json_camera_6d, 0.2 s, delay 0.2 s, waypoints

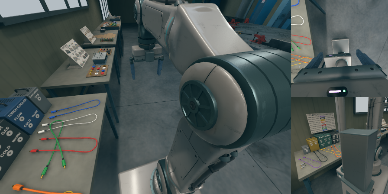R 5 -104 484, 0 74 67, 96 -19 21, 110. Base. Camera 681, 0 -74 -67
{"arm": {"position": [0.005, -0.104, 0.484], "rotation": [-0.286, -0.646, 0.707, 0.958, -0.193, 0.212], "gripper": 0.110}, "base": [0.000, 0.000, 0.000]}

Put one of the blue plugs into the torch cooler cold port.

{"arm": {"position": [0.005, -0.104, 0.484], "rotation": [-0.287, -0.646, 0.708, 0.958, -0.193, 0.212], "gripper": 0.110}, "base": [0.038, 0.004, 0.202]}
